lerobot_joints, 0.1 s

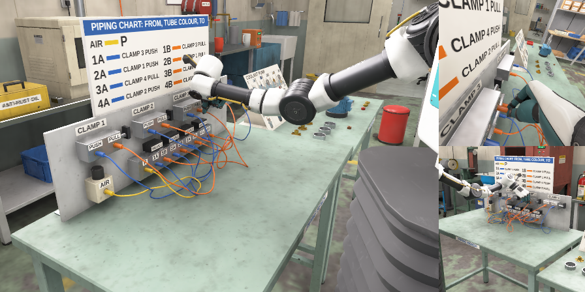R joints 46 29 48 -22 -82 110, 537 -634 182, 38 -23 -89, -50 -87 1, 0, tips 11 42 125, 16 55 126, 6 44 65, -10 42 58, -21 41 53. Torso joints 389. Base. Camera 353 537 528, 10 -92 -38, -99 -11 1
{"j1.pos": 46.2, "j2.pos": 28.9, "j3.pos": 48.2, "j4.pos": -22.2, "j5.pos": -81.5, "j6.pos": 110.3, "grip.pos": 0, "thumb_x.pos": 11.0, "thumb_y.pos": 42.4, "thumb_z.pos": 125.3, "index_x.pos": 16.0, "index_y.pos": 54.6, "index_z.pos": 126.3, "middle_x.pos": 6.4, "middle_y.pos": 44.2, "middle_z.pos": 65.0, "ring_x.pos": -9.8, "ring_y.pos": 42.1, "ring_z.pos": 57.9, "little_x.pos": -21.4, "little_y.pos": 40.9, "little_z.pos": 52.8, "t1.pos": 389.4, "forward.pos": 0.0, "left.pos": 0.0, "turn_left.pos": 0.0}

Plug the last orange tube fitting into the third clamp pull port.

{"j1.pos": 46.6, "j2.pos": 28.7, "j3.pos": 47.4, "j4.pos": -22.4, "j5.pos": -80.0, "j6.pos": 110.7, "grip.pos": 0, "thumb_x.pos": 15.3, "thumb_y.pos": 53.4, "thumb_z.pos": 122.3, "index_x.pos": 18.1, "index_y.pos": 41.5, "index_z.pos": 122.3, "middle_x.pos": 6.4, "middle_y.pos": 43.5, "middle_z.pos": 68.5, "ring_x.pos": -9.8, "ring_y.pos": 41.7, "ring_z.pos": 60.8, "little_x.pos": -20.9, "little_y.pos": 40.8, "little_z.pos": 54.1, "t1.pos": 389.3, "forward.pos": 0.0, "left.pos": 0.1, "turn_left.pos": 0.0}
